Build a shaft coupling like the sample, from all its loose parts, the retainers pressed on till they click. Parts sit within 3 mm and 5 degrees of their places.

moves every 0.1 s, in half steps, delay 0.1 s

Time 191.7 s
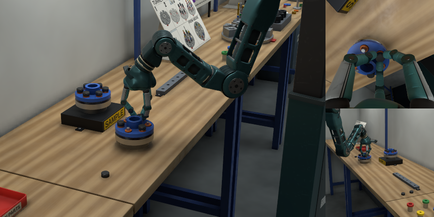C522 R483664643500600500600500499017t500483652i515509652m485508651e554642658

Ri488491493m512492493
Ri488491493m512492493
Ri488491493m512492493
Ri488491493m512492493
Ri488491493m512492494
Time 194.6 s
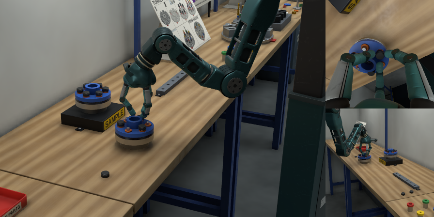C522 R483661643500600500600500499026t500479652i519511652m481511651e553641658

R491440474500506500500t500496500m497502501
R480446443500510500500m499501501
R470462415502510499500i502501500
R463488400500510497500i501501501
R463512396499512498500
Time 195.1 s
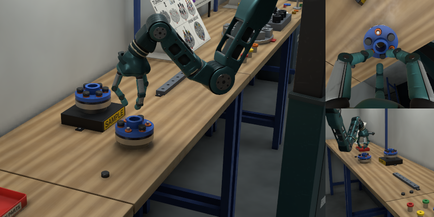C522 R477649630500600500600500492035t500474652i522513652m478513652e542636650

R464528395500512500500
R464534395500510503500
R465542399500510503500t500499501
R466550403498512501500
R468558407498512501500
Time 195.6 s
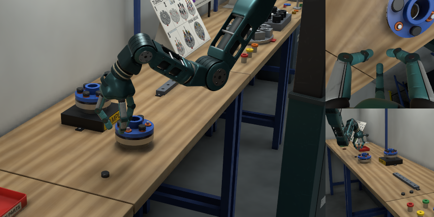C522 R468658602501600501598500482036t500474652i523513653m478513652e535627635

R470560413498512501500
R475560426498510501500
R481554444500510503500
R488542467498508504500
R494528485497506502500
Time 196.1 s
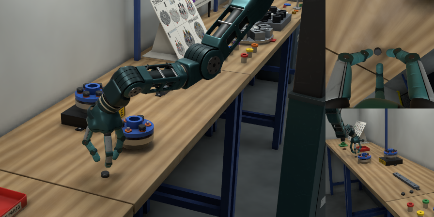C522 R461672583501600501596500472036t500473653i523513653m478513652e528613622

R498514497
hold
hold
R500512503
R500522503
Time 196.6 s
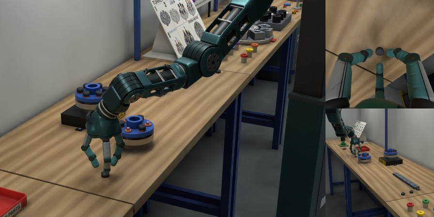C522 R461675582500600500596500471036t500473653i523513653m478513652e527611620

R501526504
R500524503t500504500i497498500m501499501
R500518503t500506500i495497500m503498501
R500510500t500506500
R500504500t500506500i495497500m505497500
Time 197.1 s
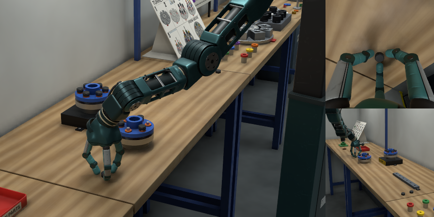C522 R461681583500600500596500470030t500478653i520511653m479512653e527610620

Rt500506500i495497500m505497500
Rt500506500i495497500m505497500
Rt500506500i495497500m505497500
Rt500504498i496497498m505497498
Rt500508495i490494494m510494494
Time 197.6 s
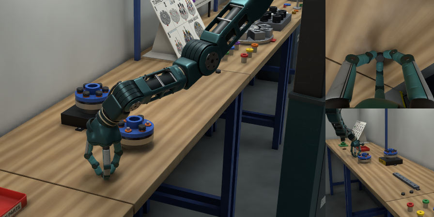C522 R460681583500600500596500470020t500484654i516509654m483510654e527610620

R501502502t500512493i485491490m516491490
R501494502i484491491m516491491
R500484500
R500476500i486492492
R500468500
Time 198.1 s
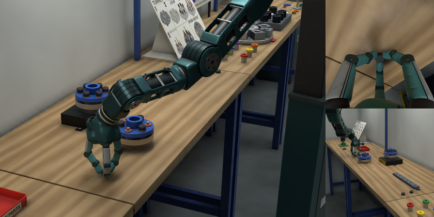C522 R460679583500600500596500470017t500484652i514508652m484509652e527611620

R500466500
R500478500
hold
hold
R506484515502508499500
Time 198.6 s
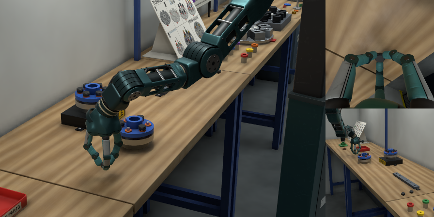C522 R461674583500600500596500471017t500484652i514508652m484509652e528612621

R512468533500516500500
R519462556500522500500
R524464577500528500500
R526470588502530499500
R528476591502530499500
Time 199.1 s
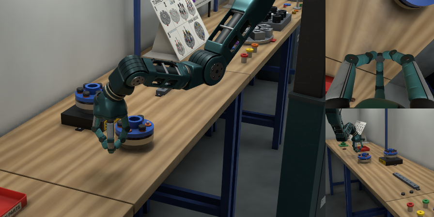C522 R465666596499600499589500454017t500484652i514508652m484509652e531620627

R529480593502530499500
R529482590502532499500
R526486583502532499500
R522490571502530499500
R515498551500524497500
